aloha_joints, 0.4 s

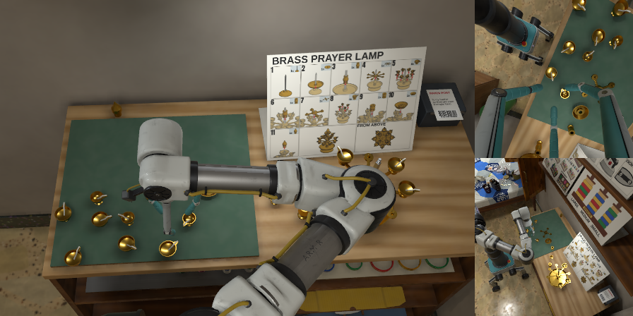R joints 80 52 -79 141 86 -97 94, 401 -143 156, 1 -1 -100, 99 -10 1, 54, tips 0 -34 199, 29 17 199, -29 17 199. Torso joints 367. Base. Camera -124 -221 1183, 55 -6 -83, -7 -100 3
[1.404, 0.910, -1.387, 2.462, 1.508, -1.691, 1.640, 0.31, 0.000, -0.034, 0.199, 0.029, 0.017, 0.199, -0.029, 0.017, 0.199, 0.367, 0.000, 0.000, 0.000]

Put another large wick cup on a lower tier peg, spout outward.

[1.346, 0.613, -1.496, 2.352, 1.361, -1.669, 1.827, 0.31, 0.000, -0.034, 0.199, 0.029, 0.017, 0.199, -0.028, 0.016, 0.199, 0.366, 0.000, 0.000, 0.000]
